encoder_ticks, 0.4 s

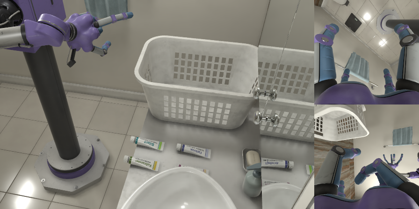R joints 10 107 116 -38 66 55, 493 -256 1319, 25 82 -51, -55 56 63, 56, tips 0 -37 179, -27 0 118, 0 38 179, -140 0 161. L joints 24 138 127 -70 103 -98, 329 363 1307, 0 0 -100, 0 -100 0, 195, tips 0 110 179, 110 0 179, 0 -110 179, -110 0 179. Camera 931 -1228 1968, -17 70 -70, 97 23 0
2167,3266,3369,1617,2798,2678,56,0,-37,179,-27,0,118,0,38,179,-140,0,161,2323,3618,3498,1254,3214,935,195,0,110,179,110,0,179,0,-110,179,-110,0,179

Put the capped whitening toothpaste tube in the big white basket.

2135,3131,3345,1757,2616,2520,55,0,-38,179,-26,0,113,0,37,179,-140,0,160,2322,3621,3498,1257,3212,935,195,0,110,179,110,0,179,0,-110,179,-110,0,179
